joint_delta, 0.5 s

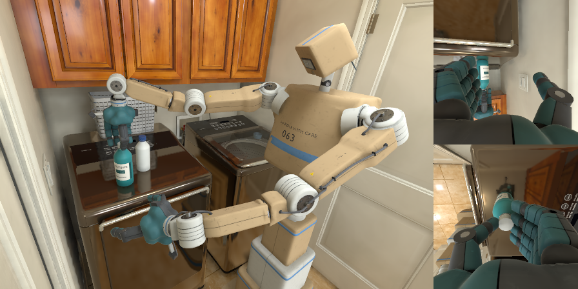R joints 67 42 35 22 -107 74, 663 -533 224, 1 -8 -100, -2 -100 8, 24, tips 0 -28 180, 43 22 183, 14 22 183, -14 22 183, -43 22 183. L joints 54 -5 34 -113 56 11, 712 -165 87, 28 -86 -42, 95 30 2, 127, tips 0 78 181, 43 -75 184, 14 -75 184, -14 -75 184, -43 -75 184. Torso joints 747. Camera 864 440 648, -56 -72 -41, -81 58 7

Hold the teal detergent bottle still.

R503499484499505635485t500520492i500492498m500490497r500490497l500492498 L501500499500500500501t500501500i500500500m500500500r500500500l500500500
